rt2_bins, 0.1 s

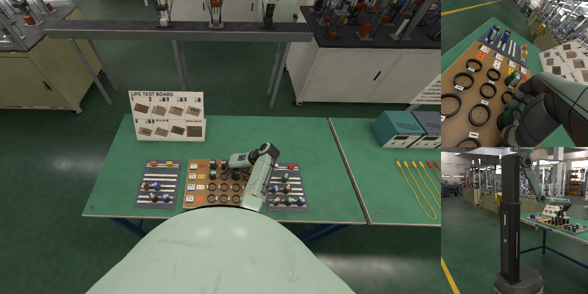R 571 -82 65, 0 0 -100, 31 95 0, 43, tips 19 25 148, 31 87 150, 8 87 150, -14 48 79. Base. Head 0 55. Camera 102 0 978, 57 0 -82, 0 -100 0

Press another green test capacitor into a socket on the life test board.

0 128 128 130 128 128 128 160 128 128 128 128 128 128 128 128 128 128 128 128 128 128 128 128 128
